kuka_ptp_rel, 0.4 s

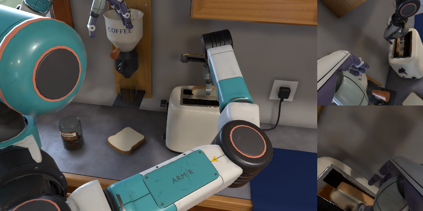R joints 88 8 -70 70 -114 69 -166, 636 114 222, 8 -2 -100, 71 70 4, 21, tips 15 20 122, 15 75 123, 6 36 87, -8 32 78, -18 32 70. L joints 103 62 -44 123 92 -115 56, 373 254 424, 0 0 -100, -100 0 0, 93, tips 15 10 122, 21 -103 119, 4 -105 123, -13 -106 119, -28 -102 98. Torso joints 455. Camera 45 -431 690, 48 67 -57, 82 -58 1

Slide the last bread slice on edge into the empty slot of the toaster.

R: PTP_REL {A1 0.03, A2 0.42, A3 0.22, A4 0.38, A5 0.02, A6 -0.24, A7 0.04}
R: GRIP(21.2)
L: PTP_REL {A1 -0.04, A2 -0.30, A3 -0.14, A4 -0.24, A5 -0.27, A6 0.09, A7 -0.15}
